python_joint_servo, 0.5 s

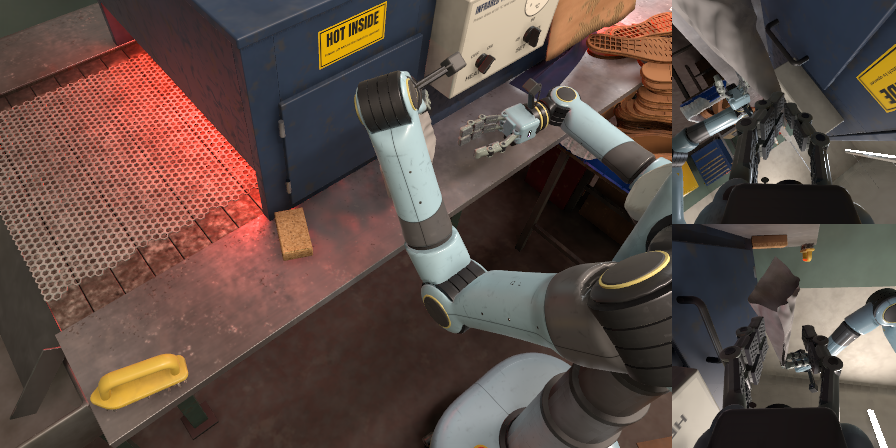R joints 13 9 84 95 -80 97, 488 -80 141, 19 98 -5, -98 19 2, 42. L joints 34 -3 116 43 -107 104, 527 72 323, 42 -69 -59, 81 -2 59, 1. Torso joints 439. Camera 38 615 934, 47 -36 -81, -61 -79 0
right.servo_j([0.235, 0.157, 1.465, 1.656, -1.399, 1.688])
right.gripper.move(0.042)
left.servo_j([0.596, -0.047, 2.028, 0.754, -1.869, 1.815])
left.gripper.move(0.001)
torso.move(0.439)

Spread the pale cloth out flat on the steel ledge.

right.servo_j([0.228, 0.131, 1.415, 1.699, -1.398, 1.617])
right.gripper.move(0.040)
left.servo_j([0.598, -0.061, 2.022, 0.743, -1.872, 1.458])
left.gripper.move(0.000)
